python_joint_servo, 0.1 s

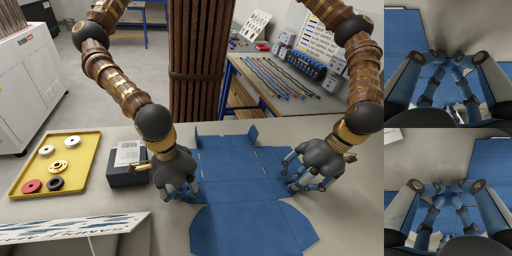R joints 37 55 -86 73 68 -75 -101, 756 -147 22, 0 25 -97, -70 69 18, 23, tips 0 -21 178, 22 -1 179, 0 22 179, -22 0 179. L joints 43 64 -98 71 81 -68 -106, 758 229 24, 0 -25 -97, 71 68 -18, 25, tips 0 23 180, 24 2 180, 0 -22 179, -22 0 179. Torso joints 500. Base. Camera 1075 -182 549, -76 12 -64, 10 99 6
right.servo_j([0.646, 0.967, -1.492, 1.266, 1.181, -1.309, -1.755])
right.gripper.move(0.023)
right.move_thumb(0.000, -0.021, 0.178)
right.move_index(0.022, -0.001, 0.179)
right.move_middle(0.000, 0.022, 0.179)
right.move_ring(-0.022, 0.000, 0.179)
left.servo_j([0.751, 1.123, -1.703, 1.247, 1.406, -1.181, -1.858])
left.gripper.move(0.025)
left.move_thumb(0.000, 0.023, 0.180)
left.move_index(0.024, 0.002, 0.180)
left.move_middle(0.000, -0.022, 0.179)
left.move_ring(-0.022, 0.000, 0.179)
torso.move(0.500)
base.move(0.000, 0.000, 0.000)

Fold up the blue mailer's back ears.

right.servo_j([0.632, 0.967, -1.483, 1.263, 1.188, -1.308, -1.755])
right.gripper.move(0.027)
right.move_thumb(0.000, -0.024, 0.180)
right.move_index(0.023, -0.001, 0.179)
right.move_middle(0.000, 0.023, 0.179)
left.servo_j([0.765, 1.144, -1.689, 1.289, 1.437, -1.196, -1.837])
left.gripper.move(0.026)
left.move_thumb(0.000, 0.024, 0.180)
left.move_index(0.023, 0.000, 0.179)
